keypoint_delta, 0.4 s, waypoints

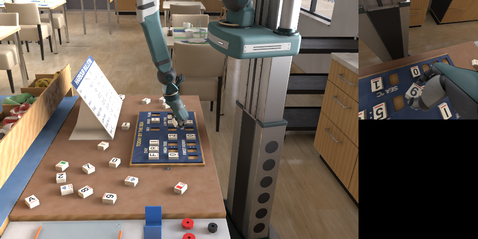R 3 654 1324, -15 82 55, 57 53 -63, 22, tips 14 20 124, 15 70 126, 7 44 67. Base. Camera 1540, 1 44 90, 100 -2 0

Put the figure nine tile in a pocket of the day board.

R506500447466534421470506471t500504500i500496499m500500500 B500500500
